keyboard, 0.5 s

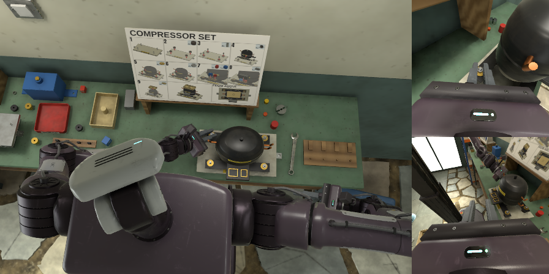R 274 1089 171, -88 40 23, 26 0 97, 24. L 22 1283 446, 72 53 46, 54 0 -84, 12. Base. Camera 1339, 0 95 32, 100 0 0

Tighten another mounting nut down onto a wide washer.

L> d1 w1 e18 x12
